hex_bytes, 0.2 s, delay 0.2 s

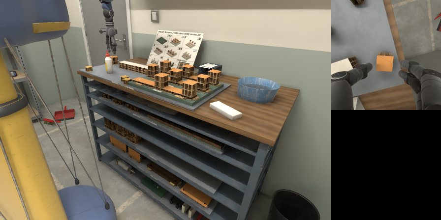R -416 267 1530, -1 100 -1, -51 1 86, 70, tips 0 -47 176, 15 46 178, -15 46 178. Base. Camera 1267, 0 46 89, 100 -1 0

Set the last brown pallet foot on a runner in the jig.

7E67DA8DA7FC80781B89D800800800800800800800800800800800800
